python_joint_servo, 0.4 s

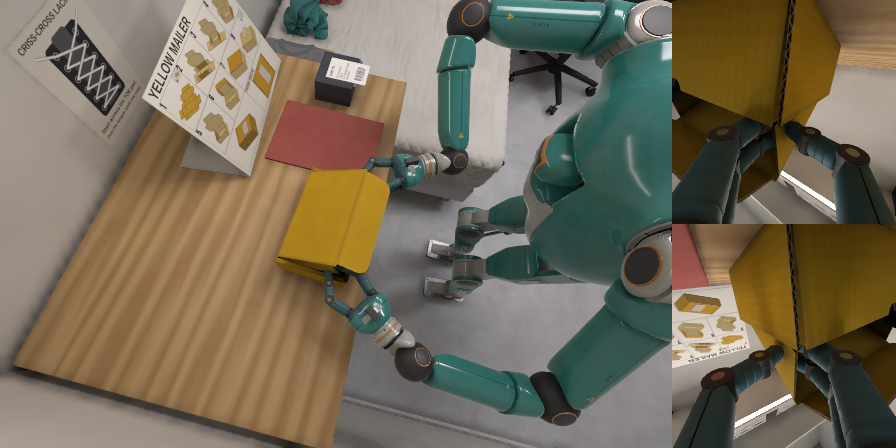R joints 105 30 -112 110 -23 -84 39, 547 83 98, 89 45 -3, -45 89 7, 2, tips 0 -9 144, 12 10 148, -12 11 147. L joints 17 42 11 103 111 -33 -152, 566 314 99, 81 -58 -2, 58 81 -7, 2, tips 0 10 143, 12 -9 147, -12 -9 147. Torso joints 419. Base. Camera 562 443 741, 3 -35 -94, -98 -22 5
right.servo_j([1.826, 0.518, -1.957, 1.921, -0.397, -1.464, 0.679])
right.gripper.move(0.002)
right.move_thumb(0.000, -0.009, 0.144)
right.move_index(0.012, 0.010, 0.148)
right.move_middle(-0.012, 0.011, 0.147)
left.servo_j([0.302, 0.735, 0.195, 1.793, 1.934, -0.573, -2.649])
left.gripper.move(0.002)
left.move_thumb(0.000, 0.010, 0.143)
left.move_index(0.012, -0.009, 0.147)
left.move_middle(-0.012, -0.009, 0.147)
torso.move(0.419)
base.move(0.000, 0.000, 0.000)

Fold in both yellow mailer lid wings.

right.servo_j([1.825, 0.517, -1.958, 1.919, -0.399, -1.463, 0.678])
right.gripper.move(0.040)
right.move_thumb(0.000, -0.030, 0.145)
right.move_index(0.012, 0.027, 0.146)
right.move_middle(-0.012, 0.026, 0.146)
left.servo_j([0.304, 0.733, 0.193, 1.792, 1.933, -0.573, -2.649])
left.gripper.move(0.041)
left.move_thumb(0.000, 0.034, 0.145)
left.move_index(0.012, -0.026, 0.147)
left.move_middle(-0.012, -0.026, 0.146)
